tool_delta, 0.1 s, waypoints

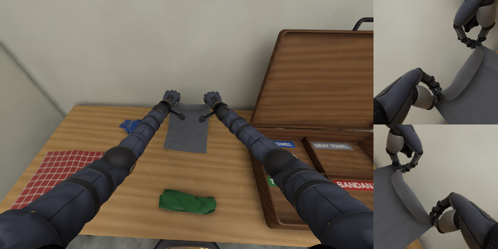R 123 597 666, 4 80 60, -38 -54 75, 0, tips 16 40 123, 24 53 125, 6 53 124, -10 43 56, -22 41 51. L -62 598 678, 3 81 59, -38 55 -74, 0, tips 15 -39 123, 24 -53 125, 7 -54 125, -10 -43 56, -22 -42 51. Base. Head 0 50. Camera 771, 0 77 64, 100 0 0

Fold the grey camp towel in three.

R525488455509502503500t500509497i498495498m499496497r500500500l500500500 L492522458493505503500t501493498i499504499m499504498r500500500l500500500 B501500500 E500501
